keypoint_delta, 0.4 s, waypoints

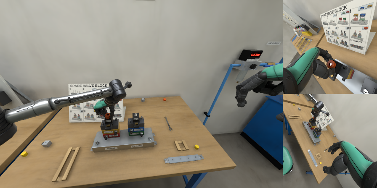R 298 155 191, 1 100 -1, -60 1 80, 54, tips 15 13 124, 24 81 125, 6 81 125, -10 40 66, -21 39 60. L -178 380 400, -1 100 0, 88 1 -47, 25, tips 16 -28 124, 24 -67 125, 6 -67 125, -10 -41 61, -22 -40 55. Base. Camera 600, 0 52 85, 100 -1 0

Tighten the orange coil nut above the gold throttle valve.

R500500500502500496497500503t500500500r500500499l500500500 L499499500483500499522501502t501477493i498513497m499511496r500499498l501500498 B500500500
